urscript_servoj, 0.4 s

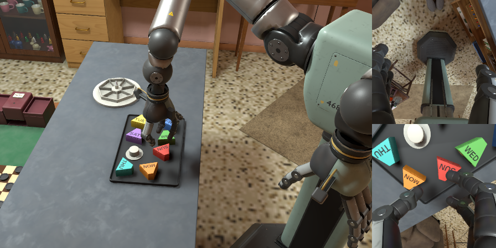R joints -13 121 -7 129 -54 10 -52, 364 -433 112, 1 0 -100, -99 -11 -1, 112, tips 0 -26 145, 23 26 147, 0 103 128, -23 26 147. L joints 133 24 -100 117 -79 39 -86, 406 63 315, 0 0 -100, 0 -100 0, 126, tips 0 76 145, 23 -74 147, 0 -74 147, -23 -74 147. Torso joints 755. Base. Camera 852 140 836, -54 -51 -67, -71 70 4
servoj([-0.2193, 2.1117, -0.1222, 2.2478, -0.9496, 0.1821, -0.9144]) # right
rq_move(29) # right
set_thumb([0.000, -0.026, 0.145]) # right
set_index([0.023, 0.026, 0.147]) # right
set_middle([0.000, 0.103, 0.128]) # right
set_ring([-0.023, 0.026, 0.147]) # right
servoj([2.3255, 0.4122, -1.7372, 2.0449, -1.3736, 0.6778, -1.4983]) # left
rq_move(0) # left
set_thumb([0.000, 0.076, 0.145]) # left
set_index([0.023, -0.074, 0.147]) # left
set_middle([0.000, -0.074, 0.147]) # left
set_ring([-0.023, -0.074, 0.147]) # left
set_torso([0.755])
set_base([0.000, 0.000, 0.0000])

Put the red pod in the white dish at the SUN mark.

servoj([-0.1804, 2.1077, -0.1888, 2.2812, -0.9353, 0.1533, -1.0755]) # right
